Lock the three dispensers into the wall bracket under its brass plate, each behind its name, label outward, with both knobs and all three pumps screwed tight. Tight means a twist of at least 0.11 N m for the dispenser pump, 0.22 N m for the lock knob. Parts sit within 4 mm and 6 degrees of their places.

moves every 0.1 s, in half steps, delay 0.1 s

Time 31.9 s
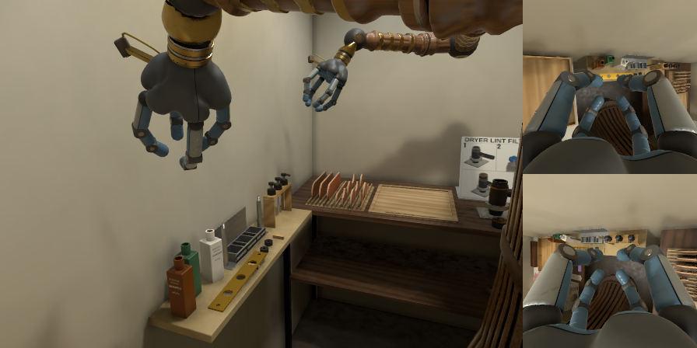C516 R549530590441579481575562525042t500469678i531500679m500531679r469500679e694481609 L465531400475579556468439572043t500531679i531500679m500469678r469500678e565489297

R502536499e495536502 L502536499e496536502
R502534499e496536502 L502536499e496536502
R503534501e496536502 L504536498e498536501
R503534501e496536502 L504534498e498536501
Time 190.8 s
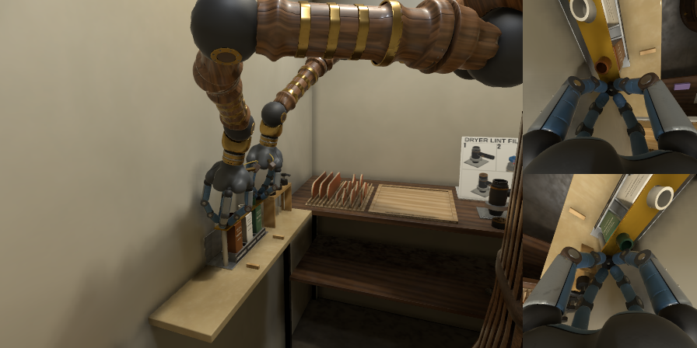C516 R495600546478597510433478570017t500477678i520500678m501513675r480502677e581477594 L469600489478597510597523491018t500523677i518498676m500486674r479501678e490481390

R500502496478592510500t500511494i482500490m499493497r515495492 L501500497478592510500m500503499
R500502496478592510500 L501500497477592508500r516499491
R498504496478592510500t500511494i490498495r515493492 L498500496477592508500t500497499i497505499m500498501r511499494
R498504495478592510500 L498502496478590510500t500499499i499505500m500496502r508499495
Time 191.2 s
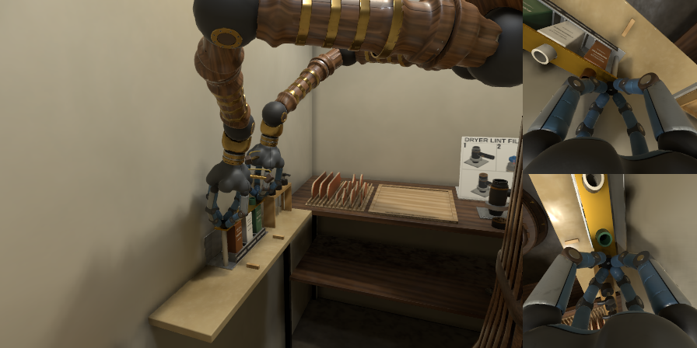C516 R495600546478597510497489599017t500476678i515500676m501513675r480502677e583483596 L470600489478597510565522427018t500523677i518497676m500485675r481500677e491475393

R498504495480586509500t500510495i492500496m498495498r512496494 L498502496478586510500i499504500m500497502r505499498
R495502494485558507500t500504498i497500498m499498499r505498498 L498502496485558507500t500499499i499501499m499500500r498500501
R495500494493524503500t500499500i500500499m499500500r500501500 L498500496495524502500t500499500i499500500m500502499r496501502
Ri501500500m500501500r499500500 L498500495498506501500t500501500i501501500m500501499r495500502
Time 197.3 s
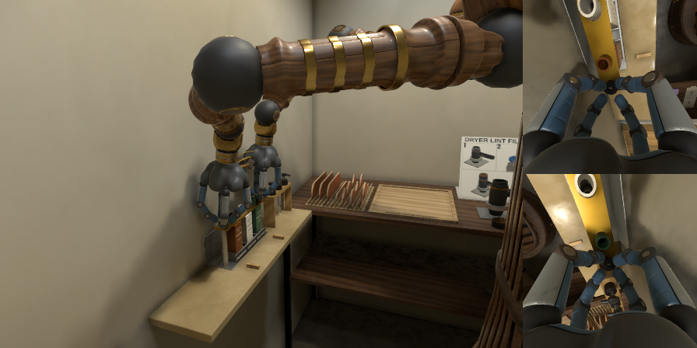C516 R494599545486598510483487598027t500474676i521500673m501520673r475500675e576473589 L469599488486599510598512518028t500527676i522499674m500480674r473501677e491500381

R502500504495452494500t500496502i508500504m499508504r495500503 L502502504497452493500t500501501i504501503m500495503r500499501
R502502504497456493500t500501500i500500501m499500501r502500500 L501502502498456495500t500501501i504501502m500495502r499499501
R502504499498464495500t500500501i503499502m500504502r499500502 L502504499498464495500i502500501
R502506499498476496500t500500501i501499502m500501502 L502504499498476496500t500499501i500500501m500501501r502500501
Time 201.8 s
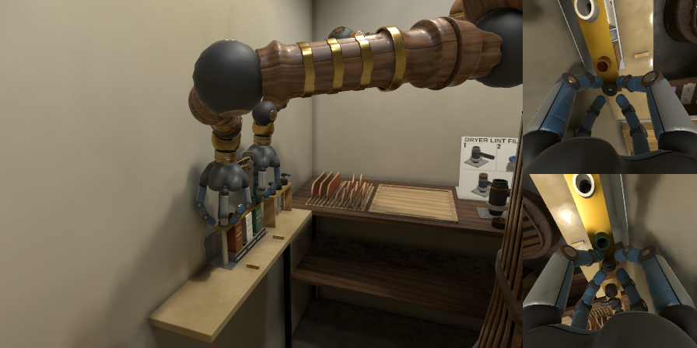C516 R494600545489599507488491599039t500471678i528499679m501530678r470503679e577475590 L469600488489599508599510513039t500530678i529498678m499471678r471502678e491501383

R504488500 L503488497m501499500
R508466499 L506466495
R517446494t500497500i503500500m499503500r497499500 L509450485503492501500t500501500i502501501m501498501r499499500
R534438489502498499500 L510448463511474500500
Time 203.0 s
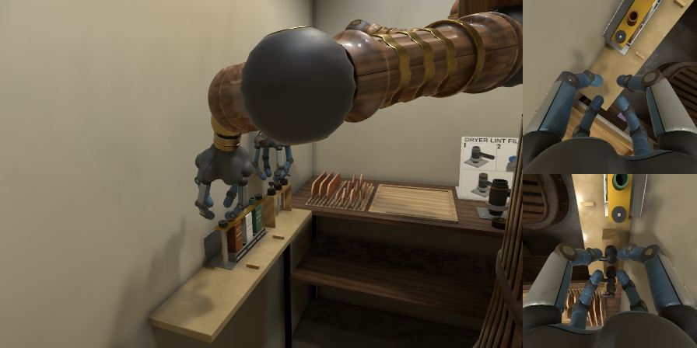C516 R507590563496600501464497593045t500468679i532500679m500533679r467500679e594468601 L472578455481593532553482583043t500531679i531500679m500469679r469500679e510504334

L508466406532440479500
L509464408533442476500
L509466413534444474500
L506468416534444474500
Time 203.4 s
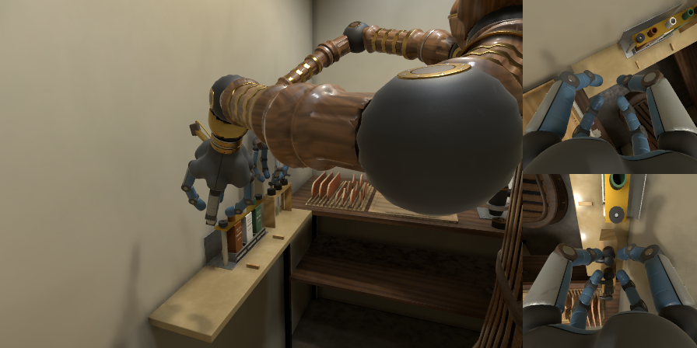C516 R507590563496600502464497593045t500468679i532500679m500533679r467500679e593470601 L473569432477585548501451587043t500531679i531500679m500469679r469500679e539515307

L506470425531452475500
L504476441523464479500
L502486462515476485500
L502492486
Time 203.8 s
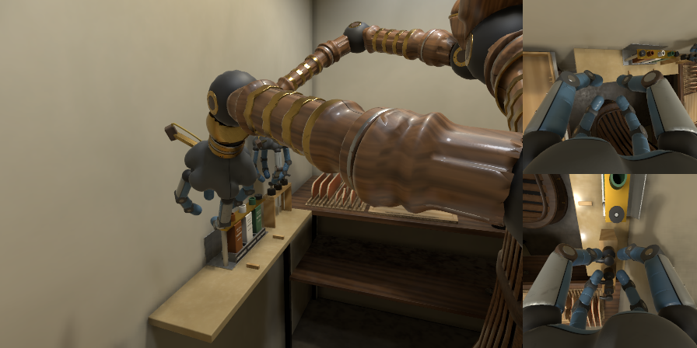C516 R506591564496600502464497593045t500468679i532500679m500533679r467500679e593470601 L473564420475579556470439573043t500531679i531500679m500469679r469500679e555521300

hold
L503498503
hold
hold
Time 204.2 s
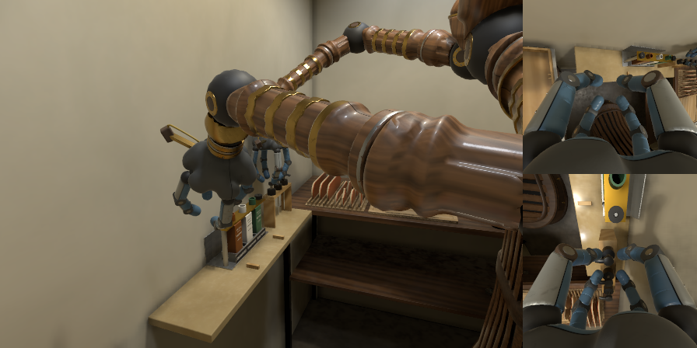C516 R506591564496600502464497593045t500468679i532500679m500533679r467500679e593470601 L473564419475579556468439572043t500531679i531500679m500469679r469500679e557522299

hold
R504496500 L505498502
hold
R503498503 L503500503
hold
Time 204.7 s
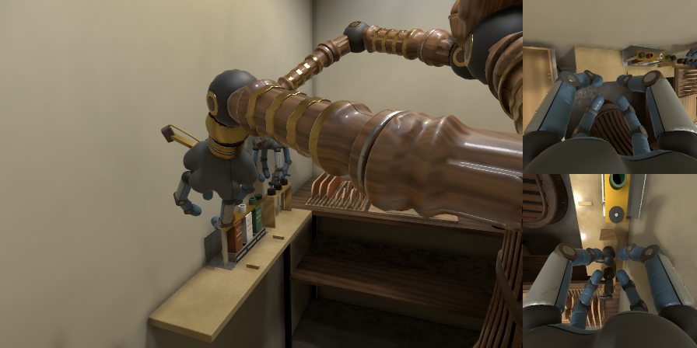C516 R506590563496600502464497593045t500468679i532500679m500533679r467500679e593470601 L473564419475579556468439572043t500531679i531500679m500469679r469500679e557522299

hold
R504518500500506500500
R504536500500510500500
R504542498500510500500
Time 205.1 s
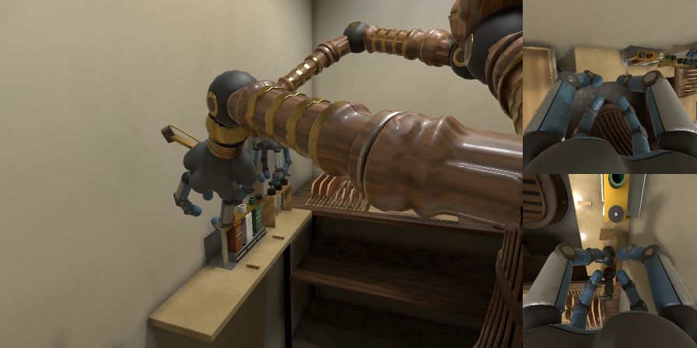C516 R507593564497600502467497594045t500468679i532500679m500533679r467500679e592472601 L473564419475579556468439572043t500531679i531500679m500469679r469500679e557522299

R504538500500510500500
R504532500
R504524500
hold
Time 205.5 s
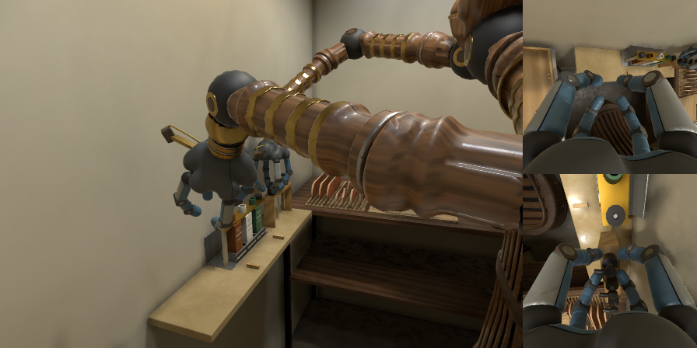C516 R507601563497600502472497596045t500468679i532500679m500533679r467500679e590476601 L473564419475579556468439572043t500531679i531500679m500469679r469500679e557522299

R503502501
hold
Rt500506500i494500500m500494500r506500500
Rt500512500i488500500m500489500r512500500
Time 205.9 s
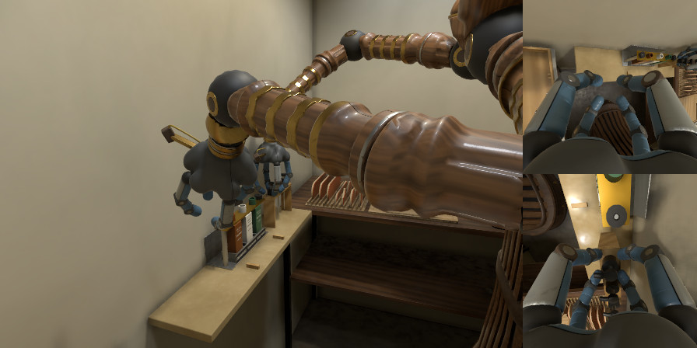C516 R507602563497600502472497596043t500469679i531500679m500532679r468500679e590477601 L473564419475579556468439572043t500531679i531500679m500469679r469500679e557522299

Rt500513500i487500500m500488500r513500500
Rt500504499i497500499m500497499r504500499
Rt500504497i493500496m500493496r507500496
Rt500508495i488500493m500487493r512500493
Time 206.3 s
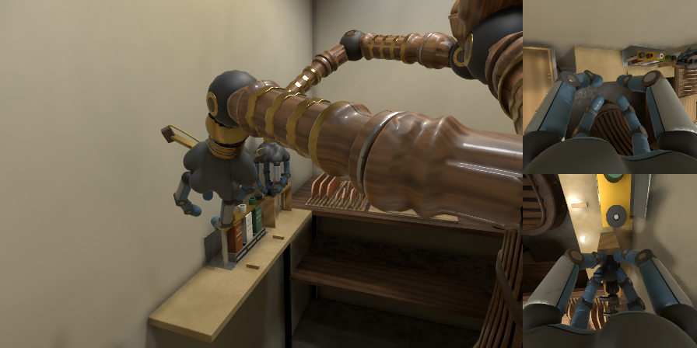C516 R507602563497600502472497596028t500477679i524500679m500525679r476500679e590477600 L473564419475579556468439572043t500531679i531500679m500469679r469500679e557522299

Rt500510495i485500492m500484492r515500492
Rm500486493
hold
hold
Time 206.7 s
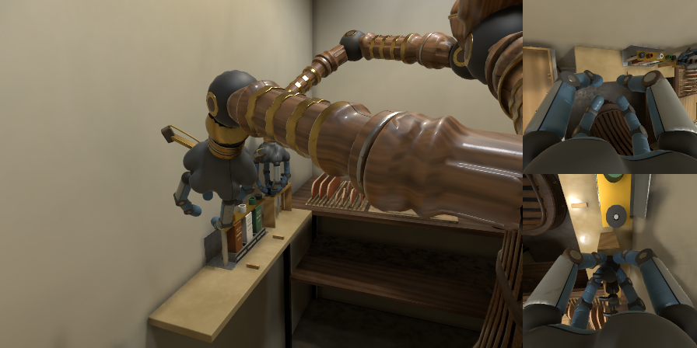C516 R507602563497600502472497596026t500478678i522500678m500523678r477500679e590477601 L473564419475579556468439572043t500531679i531500679m500469679r469500679e557522299

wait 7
R503500503
hold
hold
hold
R503480501
R503462501
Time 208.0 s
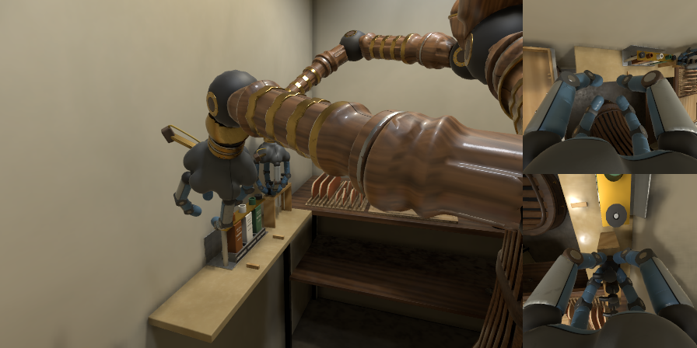C516 R507602564497600502472497596026t500478678i522500678m500523678r477500679e590476601 L473564419475579556468439572043t500531679i531500679m500469679r469500679e557522299

R503446501
R504432500
R503412501
R502398499
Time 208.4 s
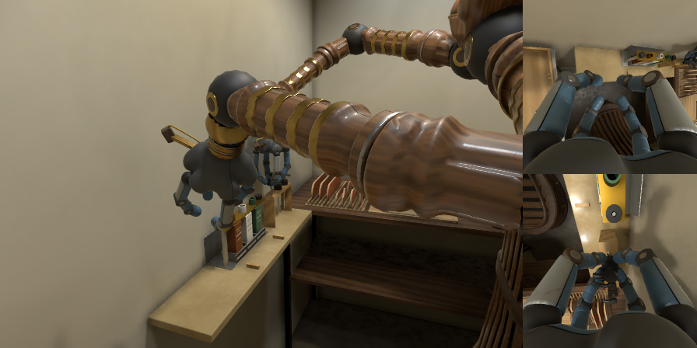C516 R507589564497600502472497596026t500478678i522500678m500523678r477500679e594467601 L473564419475579556468439572043t500531679i531500679m500469679r469500679e557522299

R501390497e517438490
R498392490e515458493
R483412462e492492493
R466440434499498498500
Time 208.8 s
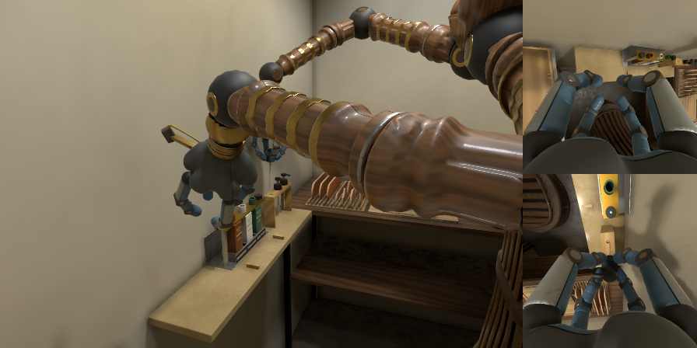C516 R506566561496600502472497596026t500478678i522500678m500523678r477500678e597457600 L473564419475579556468439572043t500531679i531500679m500469679r469500679e557522299

R454470413499496498500 L501498502
R449492402500496500500
R450500399500496500500t500510495i487500494r514499493
R453498400500496500500
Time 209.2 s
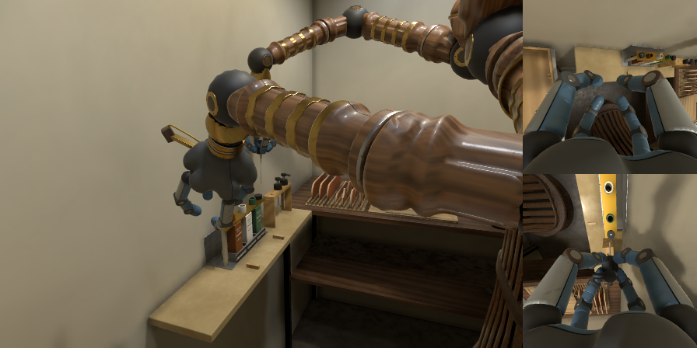C516 R495560542497600502469497595026t500478678i522500678m500523678r477500678e582459589 L473564419475579556468439572043t500531679i531500679m500469679r469500679e557522299

R456498401499496503500
R456498401499496503500
R455498404501496502500
R453498405500496500500
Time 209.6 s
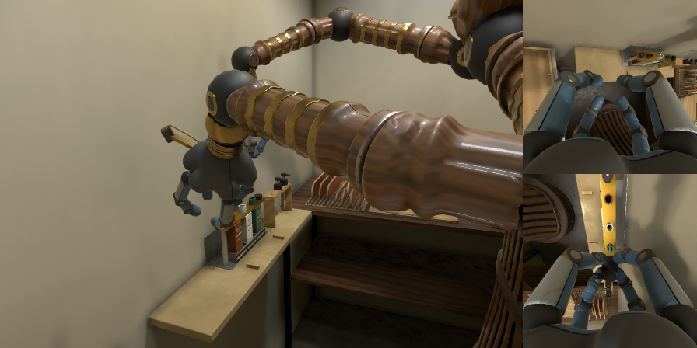C516 R484560520497600502467497594026t500478678i522500678m500523678r477500678e567462575 L473564419475579556468439572043t500531679i531500679m500469679r469500679e557521299

R458500411498496501500
R464504424
R479514453
R493522479501498502500
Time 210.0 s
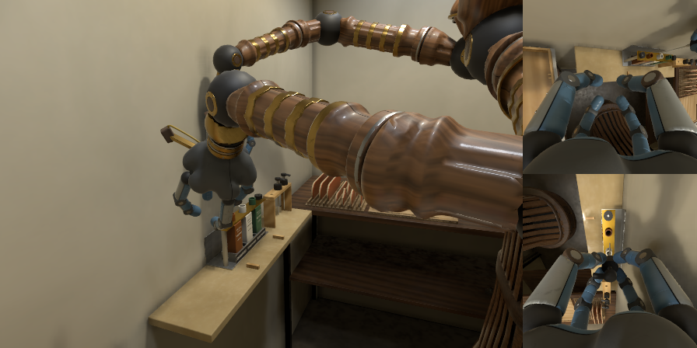C516 R475561501498600501465498594026t500478678i522500678m500523678r477500678e557466563 L473564419475579556468439572043t500531679i531500679m500469679r469500679e557521299

R500516496
Re497500493
R503498503499500503500
hold
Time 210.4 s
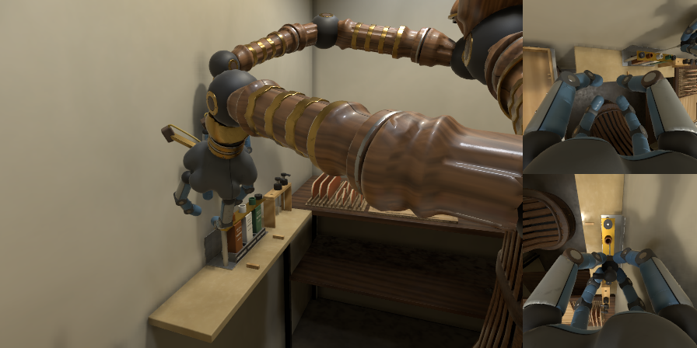C516 R474564500497600502464497593026t500478678i522500678m500523678r477500678e556467562 L473564419475579556468439572043t500531679i531500679m500469679r469500679e557521299

hold
R504512500499500498500
R504528500
R503538501
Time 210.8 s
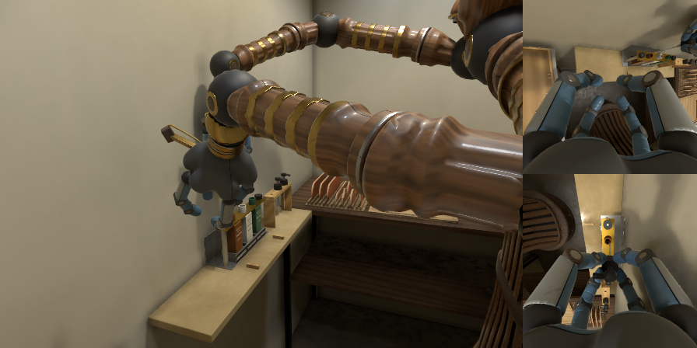C516 R474566500497600501464498593026t500478678i522500678m500523678r477500678e556469562 L473564419475579556468439572043t500531679i531500679m500469679r469500679e557521299

R503544501
R505564502
R505578502498500501500m501486493r514501493
R503578501
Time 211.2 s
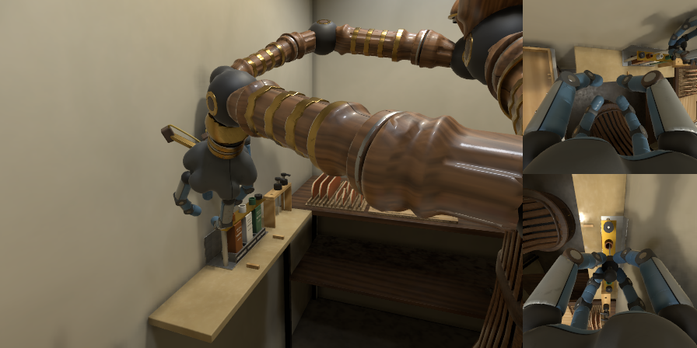C516 R474579500498600501464498593026t500478678i522500678m500523678r477500678e554477561 L473564419475579556468439572043t500531679i531500679m500469679r469500679e557521299

R503566501500500500500
R504548500
R504532500
R503516501
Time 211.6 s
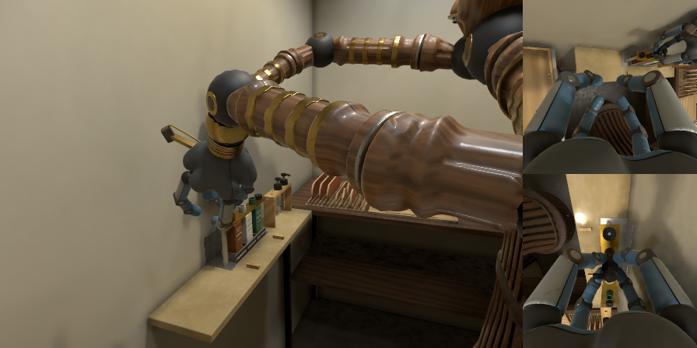C516 R474592500498600501464498593026t500478678i523499679m500523678r477500678e552484560 L473564419475579556468439572043t500531679i531500679m500469679r469500679e557521299

hold
hold
hold
R503500501
R503504503
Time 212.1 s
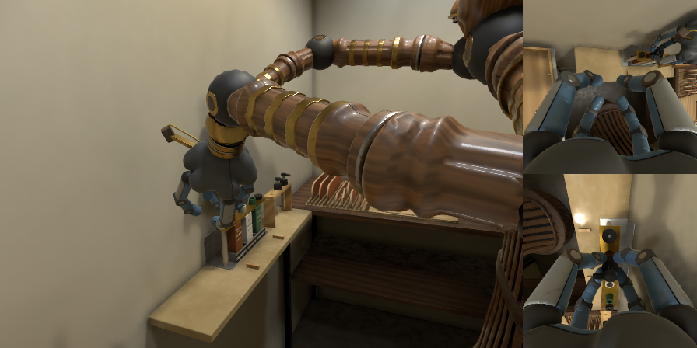C516 R474594500498600501464498593026t500478678i523499679m500523678r477500678e552484560 L473564419475579556468439572043t500531679i531500679m500469679r469500679e557521299

R503506503
R503506503
R503508501
R503508501
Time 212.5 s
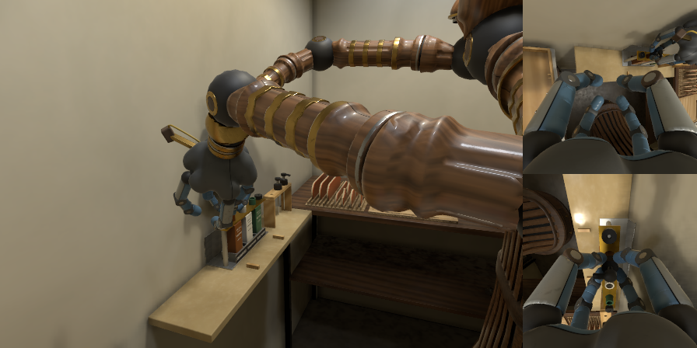C516 R474595500498600501464498593026t500478678i523499679m500523678r477500678e552485560 L473564419475579556468439572043t500531679i531500679m500469679r469500679e557521299

R504508500r513499493
R504514500
R503498501
hold
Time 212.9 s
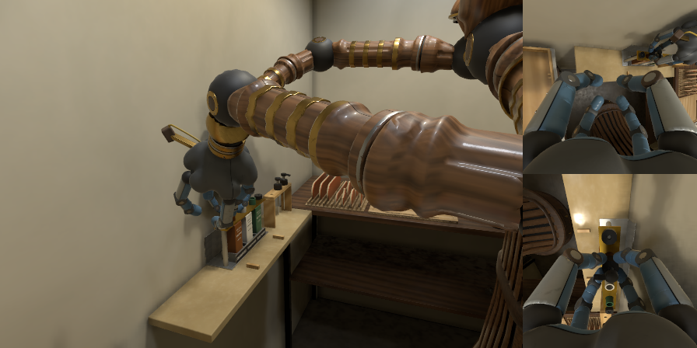C516 R474596500498600501464498593025t500479678i523500679m500524678r478501678e552486560 L473564419475579556468439572043t500531679i531500679m500469679r469500679e557521299

hold
hold
hold
hold
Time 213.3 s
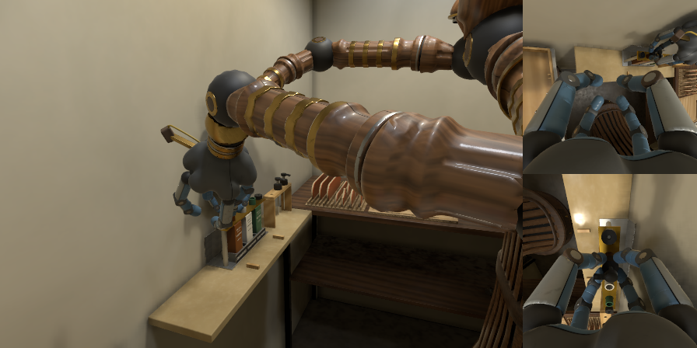C516 R474596500498600501464498593026t500479678i523500679m500524678r477500678e552486560 L473564419475579556468439572043t500531679i531500679m500469679r469500679e557521299

R503498501
R503494501
R504494500r512499495
R504496500500502500500
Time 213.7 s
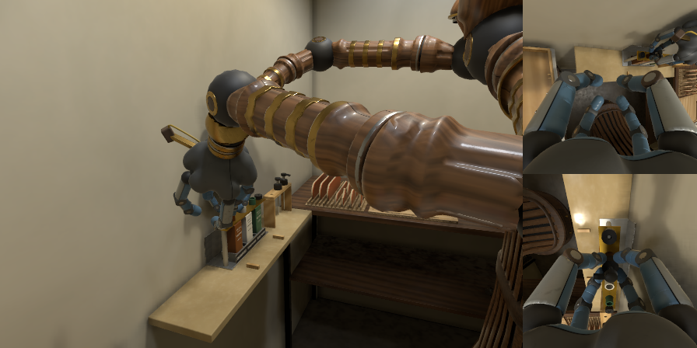C516 R474596500498600501464498593026t500478678i523500679m500524678r477500678e552485560 L473564419475579556468439572043t500531679i531500679m500469679r469500679e557521299

R504498500501502502500
R504500500
R504504500
R503508501
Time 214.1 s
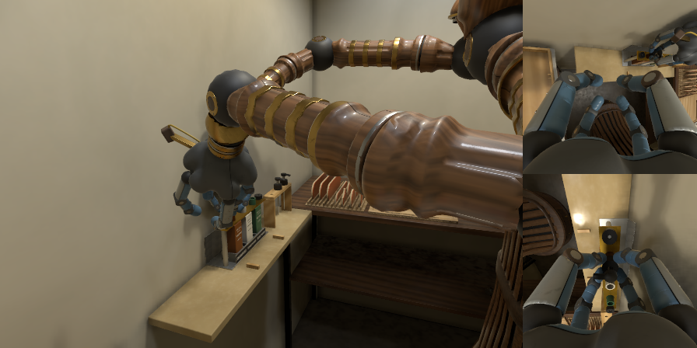C516 R475596500497600501465498594026t500478678i523500679m500524678r477500679e552485560 L473564419475579556468439572043t500531679i531500679m500469679r469500679e557521299

R503510501
R503510501
R503506501
R503502501
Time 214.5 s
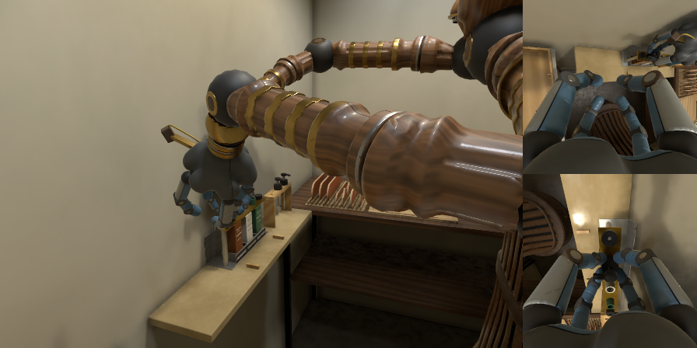C516 R474598500497600501465498594026t500478678i523500679m500524678r477500679e552487560 L473564419475579556468439572043t500531679i531500679m500469679r469500679e557521299

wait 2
Rt500506497i492500496m500491496r508500496
Rt500501499i499500499m500498499r501500499
Rt500499500i501500500m500501500r499500500
Rt500499500i501500500m500502500r498500500
Rt500498500i502500500m500502500r498500500
Rt500497500i502500500m500502500r497500500
Rt500493500i506500500m500506500r494500500
Rm500505500
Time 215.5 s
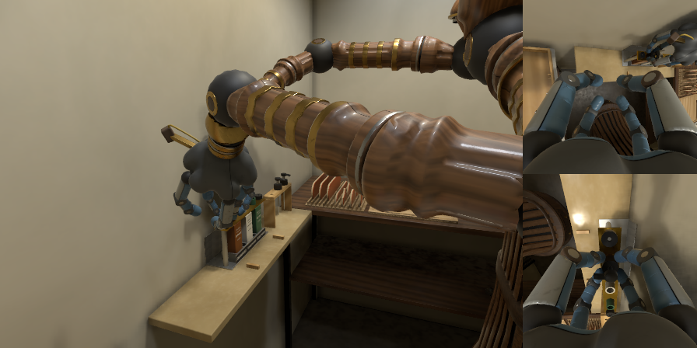C516 R474599500497600501465498594035t500473678i527500679m500528679r473500679e552487560 L473564419475579556468439572043t500531679i531500679m500469679r469500679e557521299

Rm500503500
hold
R504498500502500505500
R504498500507500516500
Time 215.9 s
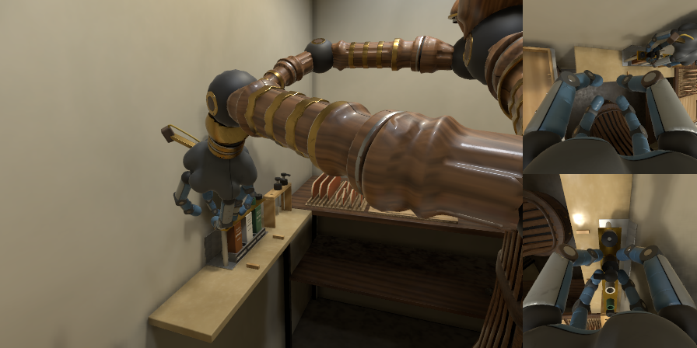C516 R474599500496600502465496593042t500469678i531500679m500531679r469500679e552486560 L473564419475579556468439572043t500531679i531500679m500469679r469500679e557521299

R506498499512482523500
R507496497521436521500
R506498499525404513500
R504498500522400501500
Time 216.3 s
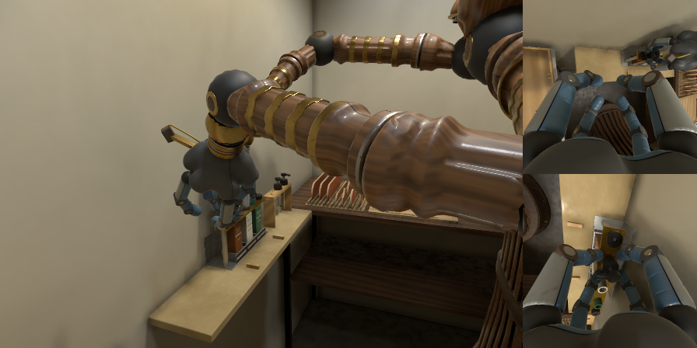C516 R475599500479597510431478569042t500469678i531500679m500531679r469500679e553480560 L473564419475579556468439572043t500531679i531500679m500469679r469500679e557521299

R503498501521406493500t500501500i497500500m500498500r502500500
R503498501522410490500t500504500i495499500m500496500r505500500
R503500501522410490500m500496500
R503502501515432493500t500504500i495500500m500496500r505500500
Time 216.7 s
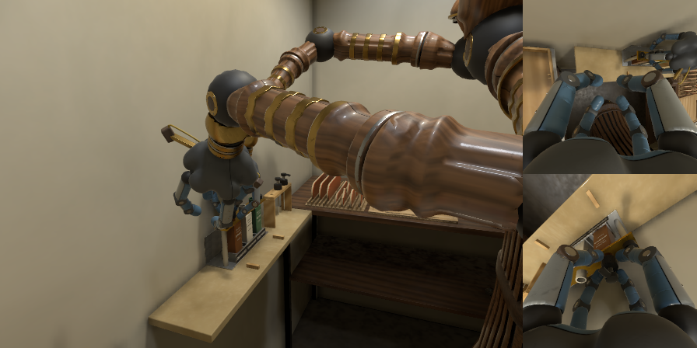C516 R474599500478597510404476513037t500472679i527500679m500529679r472500679e552478559 L473564419475579556468439572043t500531679i531500679m500469679r469500679e557521299

R504500500507468497500t500504500i496500500m500496500r505500500
R504500500496516500500t500501500i499500500m500499500r501500500e500534509
R504500498485564505500t500504498i493500496m500494497r507500496e508586533
R502500504480590509500t500508495i486500492m500487493r513500492e514602542
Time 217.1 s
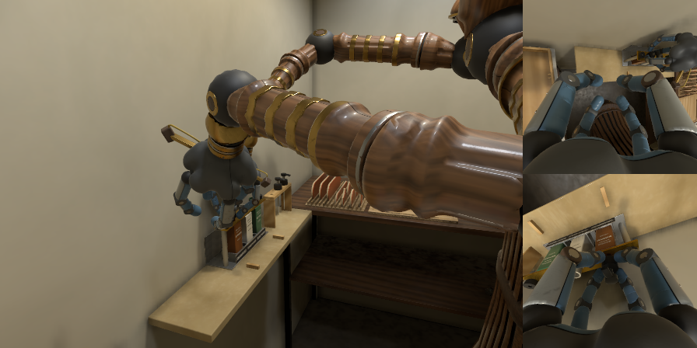C516 R475599499478597510402478503031t500475679i524500679m500526679r475500679e553480560 L473564419475579556468439572043t500531679i531500679m500469679r469500679e557521299

R502500504479596512500t500512494i482500490m500482490r519499490
R503498501479594512500m499484491r517499491
R502496499479592512500t500510495r516498492
R502498499481592511500i483502491m498485492r515498493e504532505
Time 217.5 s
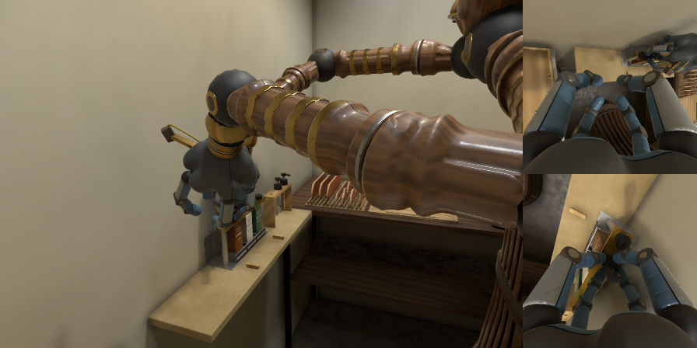C516 R475599500478597510438479575027t500477677i523499678m502523677r478501677e556495567 L473564419475579556468439572043t500531679i531500679m500469679r469500679e557521299

R503496501481592511500m497485492
R502496499479592512500i482502490
R500496500477592512500t500505497i491501495m498493496r507499497
R502496499477594512500t500500499i500500499m500501500r500500501
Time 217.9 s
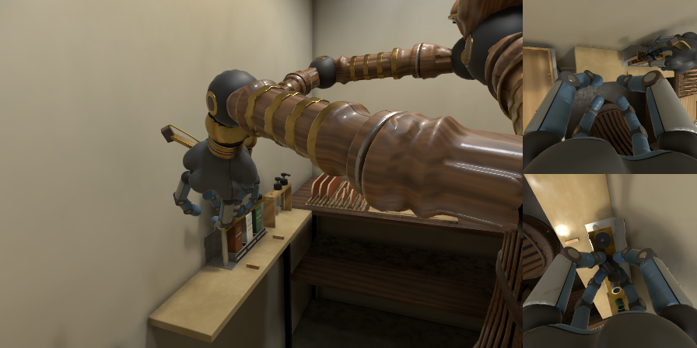C516 R475599500479597510504490599026t500476677i524499679m502522677r478501676e557502568 L473564419475579556468439572043t500531679i531500679m500469679r469500679e557521299

R502496499483578510500t500499500i500500499r499500500
R503498501490542507500t500498500i500500499m499502500r498500500
R503496501501496502500t500498500i501500499m499502500r498499500
R503496501512448497500t500497500i502500499m500503500r497499500
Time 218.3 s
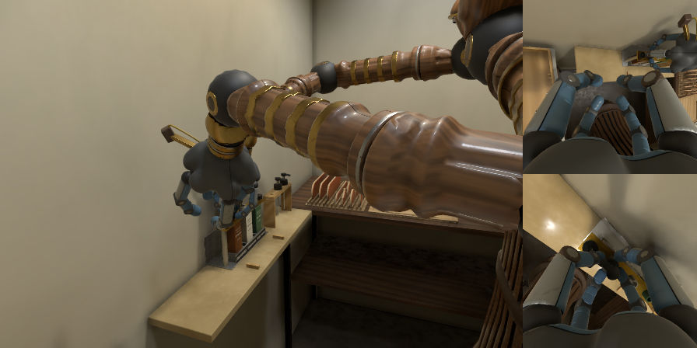C516 R474599500478597510536499593031t500474677i526498679m502525677r476502677e557504568 L473564419475579556468439572043t500531679i531500679m500469679r469500679e557522299

R503496501519418494500m500503500r497499500
R503498503520408491500
R503498501520408491500r499500500
R503498501520408491500i502501500
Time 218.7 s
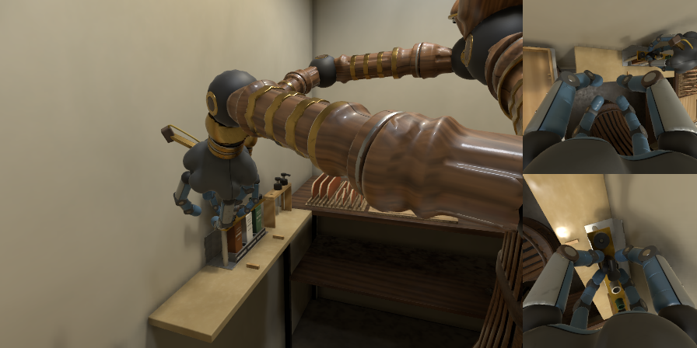C516 R474599500478597510470484594036t500472677i527498678m502528677r473501677e556498568 L473564419475579556468439572043t500531679i531500679m500469679r469500679e557522299

R504496500522408490500t500498501i503501501m499502501r498499501e493486490
R504498500522408490500
R503498501520408491500t500498501r497499502
R501498502520410491500t500500501i499501500m499501501
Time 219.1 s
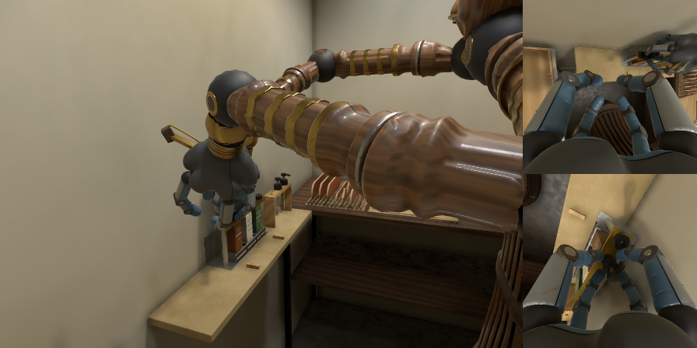C516 R474599500478597510421476556039t500470678i530499679m501529678r472500678e555495566 L473564419475579556468439572043t500531679i531500679m500469679r469500679e557522299

R504500500520410491500t500504500i496500500m499498501r503500501e490470483
R503500501522408490500m499497501
R503500501516428491500t500505500i496500501m500496501r505500500
R503502501508464494500t500504500i496500500m500495500r505500500
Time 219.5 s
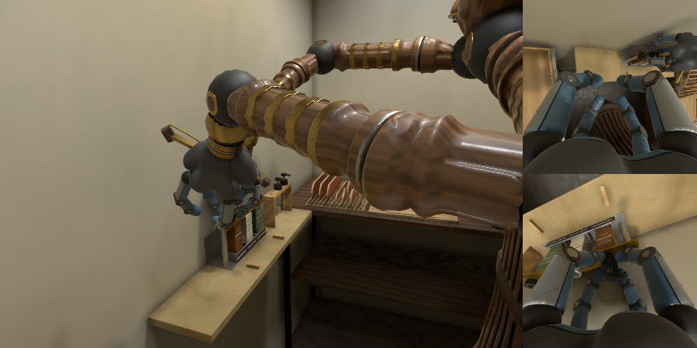C516 R474599500478597510403479489034t500474678i527500679m500527679r473500679e554488564 L473564419475579556468439572043t500531679i531500679m500469679r469500679e557521299

R503500501498510501500t500502499i496500498m500495498r505500498
R503498501487558506500t500507496i489500494m500489494r511500494
R503498503480584509500t500511494i484500491m500484491r516500491
R503498501479592512500t500512494i483501491m499483491r517499491
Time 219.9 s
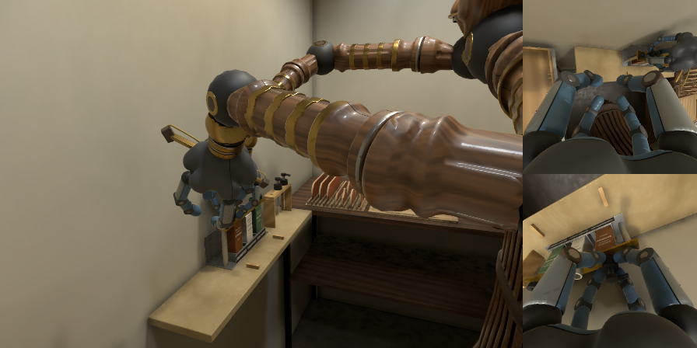C516 R475599500479597510404477518028t500477678i524499678m501524678r478501677e554489565 L473564419475579556468439572043t500531679i531500679m500469679r469500679e557521299

R503496501479592512500i482501491
R502496499478592510500
R502496499478592510500r514498493
R502496499479592512500
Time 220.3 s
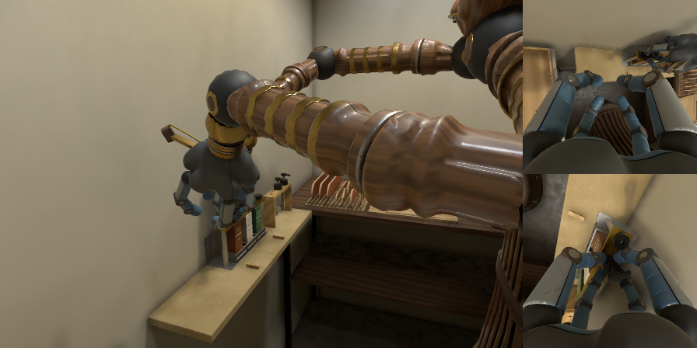C516 R475599500479597510442479579027t500477678i524499679m502523678r479501676e555493566 L473564419475579556468439572043t500531679i531500679m500469679r469500679e557521299

R502496499479592512500i481502489r513498494
R503496501479592512500
R501496502479592512500
R500496500479590512500m497486493r511498495
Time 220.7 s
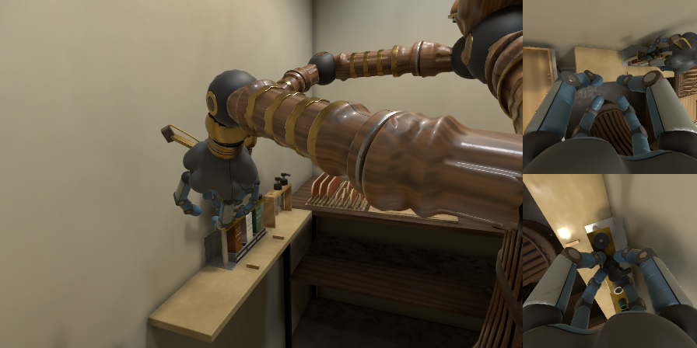C516 R475600500479597510509492599026t500477678i524499679m502522677r479501676e556498567 L473564419475579556468439572043t500531679i531500679m500469679r469500679e557521299

R500494500485568511500t500505497i491501495m498493497r506499498e503528503
R500494500493534508500t500499500i500500499m500500501r501500500
Ri501499500m500501500r499500500
R503496501t500499500i501500500m500502500r499500500
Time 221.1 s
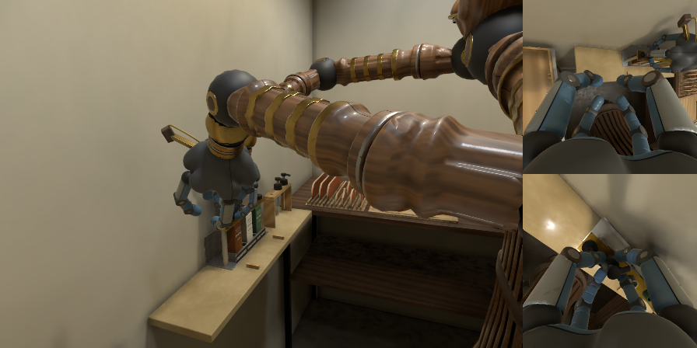C516 R474599500479597510541500591029t500475678i526499680m502524678r478501677e557502568 L473564419475579556468439572043t500531679i531500679m500469679r469500679e557521299

Rt500498500i501500500m500502500r499500500
R503498501t500497500i503500500m500503500r497500500
Rt500497500m500503500r496500500
Rr497500499
